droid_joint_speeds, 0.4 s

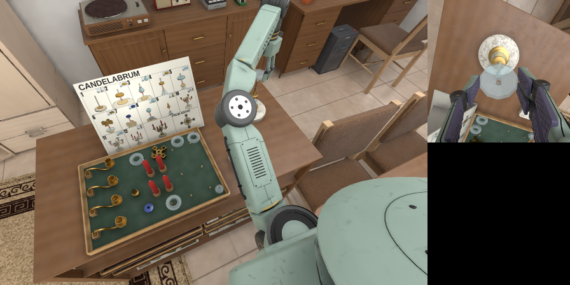R joints -11 119 88 54 67 108 16, 798 -196 229, 0 0 -100, -89 -46 0, 56. Torso joints 616. Base. Camera 211 206 763, 52 -19 -83, -32 -95 2

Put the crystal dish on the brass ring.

[-0.04, -0.04, 0.00, 0.10, 0.00, -0.06, -0.04, 0.58, 0.000, 0.000, 0.000, 0.000]
